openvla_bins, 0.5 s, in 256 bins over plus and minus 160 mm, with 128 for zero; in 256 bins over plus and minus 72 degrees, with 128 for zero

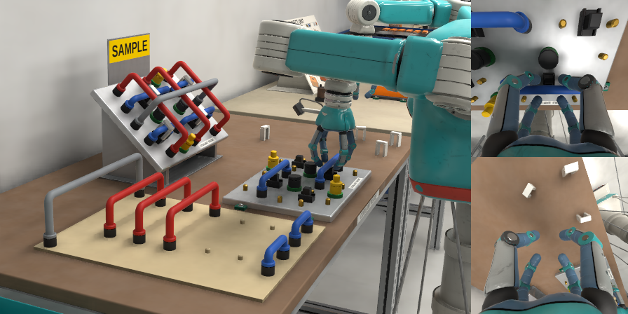R 321 -170 1844, -3 96 28, -19 27 -94, 45, tips 0 -29 123, 29 0 123, 0 30 123, -30 0 123. L 213 9 1542, -7 96 29, -36 -29 89, 40, tips 0 27 123, 27 0 123, 0 -27 123, -27 0 123. Base. Camera 477, 3 -96 -27

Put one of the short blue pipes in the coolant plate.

128 128 128 128 128 128 91 128 128 128 128 128 128 128 128 128 128 128 128 125 97 101 128 128 128 82 128 128 128 128 128 128 128 128 128 128 128 128 128 128 128
